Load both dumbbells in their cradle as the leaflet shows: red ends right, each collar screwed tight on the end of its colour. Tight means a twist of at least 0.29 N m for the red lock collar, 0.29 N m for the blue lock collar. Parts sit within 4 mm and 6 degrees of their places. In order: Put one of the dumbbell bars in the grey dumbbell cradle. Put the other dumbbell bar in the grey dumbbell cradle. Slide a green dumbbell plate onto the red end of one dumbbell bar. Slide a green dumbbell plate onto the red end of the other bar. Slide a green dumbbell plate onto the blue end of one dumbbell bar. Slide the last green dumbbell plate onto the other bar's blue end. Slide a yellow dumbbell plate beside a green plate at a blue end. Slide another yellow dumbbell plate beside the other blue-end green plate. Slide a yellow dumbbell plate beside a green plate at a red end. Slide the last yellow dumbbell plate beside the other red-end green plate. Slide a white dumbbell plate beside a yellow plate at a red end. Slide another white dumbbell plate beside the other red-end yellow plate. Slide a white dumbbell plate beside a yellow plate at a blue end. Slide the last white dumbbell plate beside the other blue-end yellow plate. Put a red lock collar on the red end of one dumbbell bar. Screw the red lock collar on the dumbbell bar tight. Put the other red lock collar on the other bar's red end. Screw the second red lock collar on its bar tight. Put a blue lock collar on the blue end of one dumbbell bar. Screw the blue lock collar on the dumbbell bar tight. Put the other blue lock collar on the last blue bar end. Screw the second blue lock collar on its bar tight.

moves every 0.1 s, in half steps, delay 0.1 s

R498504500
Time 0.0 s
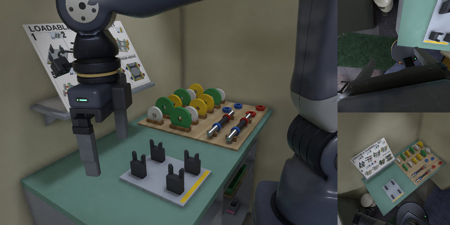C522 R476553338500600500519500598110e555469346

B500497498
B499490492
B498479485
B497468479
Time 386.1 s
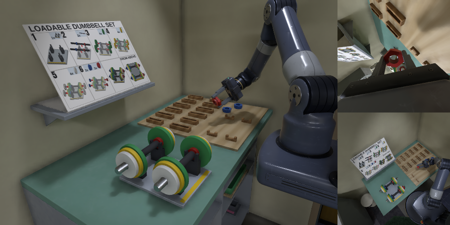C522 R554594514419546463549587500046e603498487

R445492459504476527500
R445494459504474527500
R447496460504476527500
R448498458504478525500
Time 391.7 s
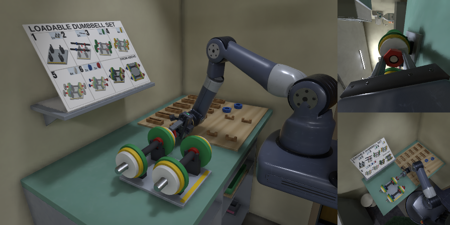C522 R500608460443499418472594518046e551531484

R496504499500500500500
hold
hold
hold
hold
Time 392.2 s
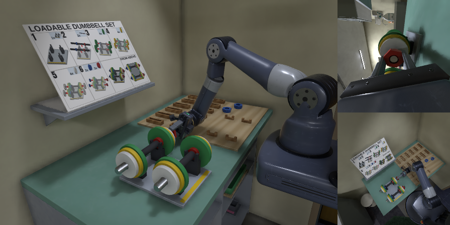C522 R500608460443499418472594518046e551531484

hold
R496504497500500498500
R496504497489500480500
R496506497469500453500
R496504497457500435500
R496504497454500430500
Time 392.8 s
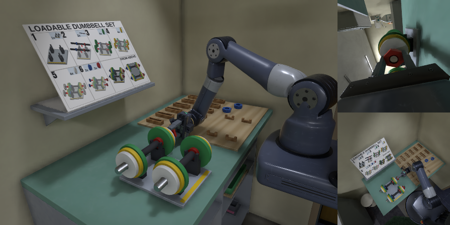C522 R500608460443499418494600503046e551531484

R496504497452500430500
R496504497452500430500
R496504499452500430500
R496504499452500430500
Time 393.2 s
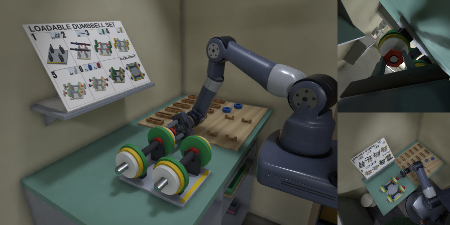C522 R500608460443500418543585470046e551531484

R496502497452500430500
R496502497452500430500
R496502499452500430500
R494502499451500432500
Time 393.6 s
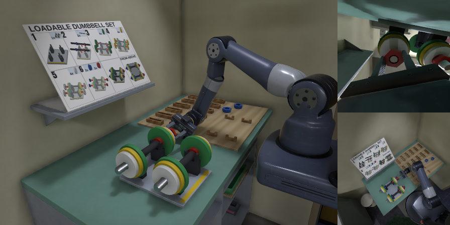C522 R500608460443500418576537447046e551531484

R494502499451500432500
R494502499451500432500
R494502499451500432500
R494502499451500432500
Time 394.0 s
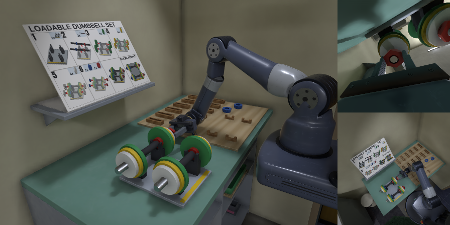C522 R500608460443501418580475445046e551531484

R494502499451502432500
R494502499451502432500
R494502501451502432500
R494502501451502432500
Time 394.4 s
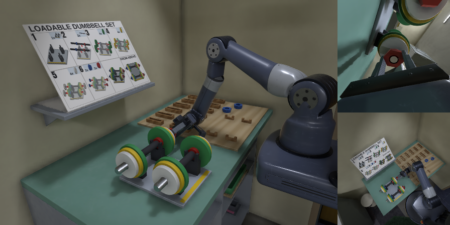C522 R500608459443500418553423463046e550531484

R494502501463502450500
R494502501483502477500
hold
hold
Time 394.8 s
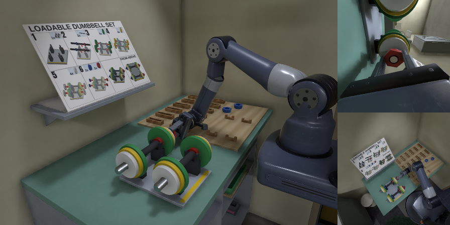C522 R500608459443500418527405481046e550531484

R496504499500500500515
hold
hold
hold
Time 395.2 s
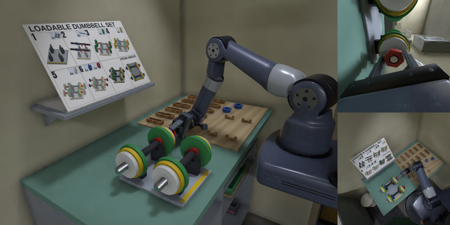C522 R500608459444500417526405482060e550531484

R498502500507500509500
R498504502526502540500
R495504503548502570500
R495504503558500584500
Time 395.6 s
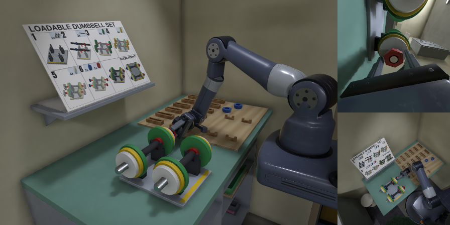C522 R500608459443500418545416469061e550531484

R496504501560500586500
R498504500560500586500
R498504500560500586500
R498504500560500586500
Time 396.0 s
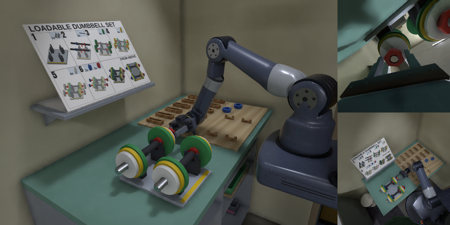C522 R499608460443500418580479444061e550531484

R496504499560500586500
R496502499560500586500
R498504500560500586500
R498504500558500585500
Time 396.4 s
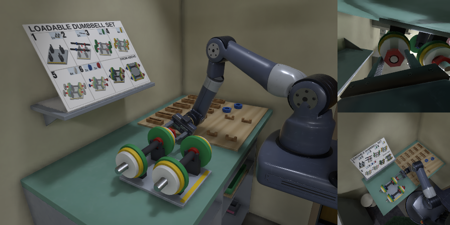C522 R499608460443500418569554452061e550531484

R498504500560498586500
R498502500560500584500
R498502502560500586500
R496504501560500586500
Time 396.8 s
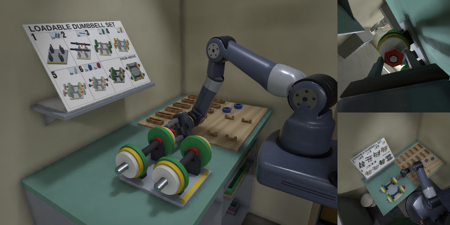C522 R500608460443500418517598488061e551531484

R496504501553500577500
R498504500532500545500
R498504500512500516500
hold
